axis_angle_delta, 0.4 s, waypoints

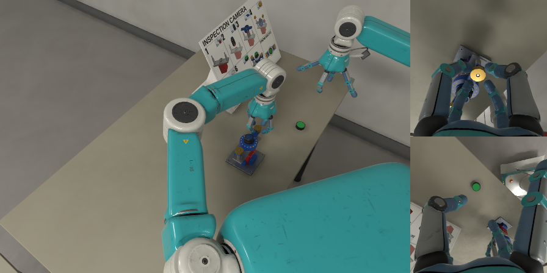R 498 -275 220, 0 0 -100, -55 84 0, 50, tips 0 -32 123, 93 0 111, 0 32 123, -95 0 110. L 470 -49 122, 0 0 -100, 37 -93 0, 30, tips 0 22 123, 22 0 123, 0 -21 123, -22 0 123. Camera -109 305 897, 60 -18 -78, -29 -96 0

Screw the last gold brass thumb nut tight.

right position: 0.0 0.0 0.0; gripper: 5.0; thumb: 0.0 0.0 0.0; index: 0.3 0.0 -0.3; middle: 0.0 0.0 0.0; ring: -0.2 0.0 -0.1
left position: 0.0 0.0 0.0; rotation: 0.00 0.00 1.00 52.3; gripper: 3.0; thumb: 0.0 0.0 0.0; index: 0.0 0.0 0.0; middle: 0.0 0.0 0.0; ring: 0.1 0.0 0.0
